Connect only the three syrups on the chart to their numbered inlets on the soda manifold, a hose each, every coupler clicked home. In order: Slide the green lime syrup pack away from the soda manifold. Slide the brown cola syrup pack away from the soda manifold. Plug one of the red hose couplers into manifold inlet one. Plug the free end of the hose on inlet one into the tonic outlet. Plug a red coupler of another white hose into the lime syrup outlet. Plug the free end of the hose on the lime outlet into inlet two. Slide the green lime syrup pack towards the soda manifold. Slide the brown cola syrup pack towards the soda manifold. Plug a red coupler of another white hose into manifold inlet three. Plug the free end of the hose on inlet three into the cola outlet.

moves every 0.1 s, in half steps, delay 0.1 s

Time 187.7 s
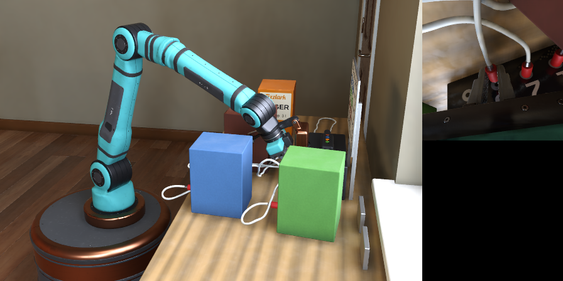C522 R562669607549587504523483596016

R518498498
R518498498502498500500
R518496498
R520500497
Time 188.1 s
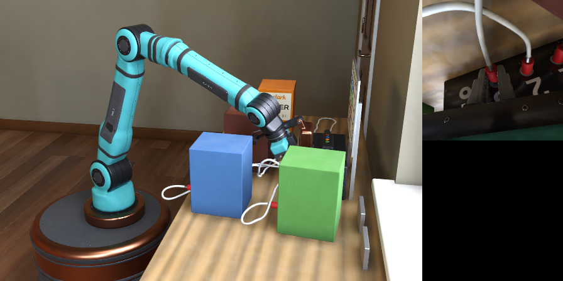C522 R565669606549587504523483596016

R520500497500500500500
R518498498
R518498498
hold
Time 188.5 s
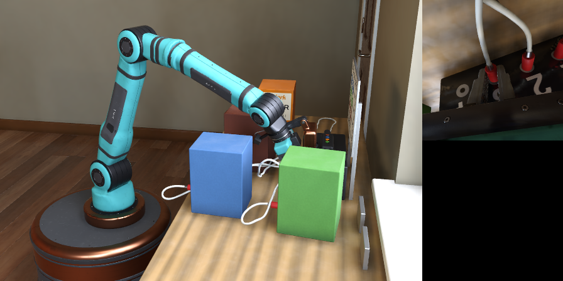C522 R568669605548588505522482596016

hold
R502498501
R497500503
R495500503
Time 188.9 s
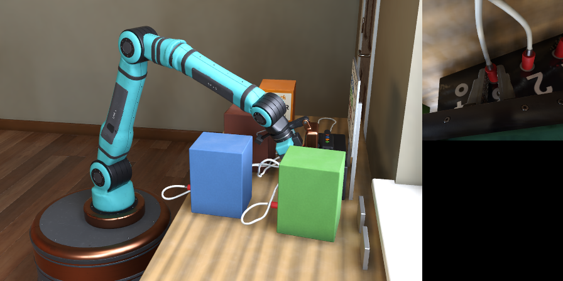C522 R568669605548588505522482596016

hold
hold
R500498502
R504498501500500500517
R506498501
